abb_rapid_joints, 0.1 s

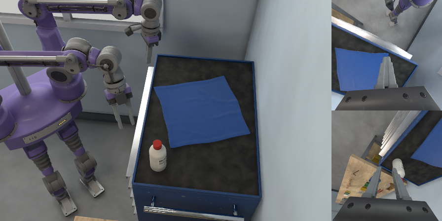R joints -46 21 81 -23 75 62, 463 187 179, 36 -9 -93, 24 97 0, 32. L joints 45 -5 82 7 91 31, 266 425 186, -3 -10 -99, -97 24 1, 0. Torso joints 313. Camera 1086 -127 1134, -48 38 -79, 62 78 0
T_ROB_R: MoveAbsJ [-45.5,21.4,80.6,-23.3,75.2,62.5], vmax, fine, tool0;
T_ROB_R: g_MoveTo 31.5;
T_ROB_L: MoveAbsJ [45.1,-5.1,82.5,6.8,91.0,30.5], vmax, fine, tool0;
T_ROB_L: g_MoveTo 0.0;
Set_torso [313.3];

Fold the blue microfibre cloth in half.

T_ROB_R: MoveAbsJ [-47.1,23.8,82.6,-26.4,75.3,66.0], vmax, fine, tool0;
T_ROB_L: MoveAbsJ [46.3,-4.3,85.1,8.2,91.1,38.3], vmax, fine, tool0;
